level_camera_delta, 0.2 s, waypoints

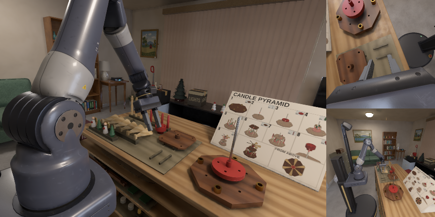R -17 275 625, 37 88 -31, -66 1 -75, 42. Base. Camera 1287, 2 30 95, 100 -7 0

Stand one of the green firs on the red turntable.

R452499522503490504500 B500500500
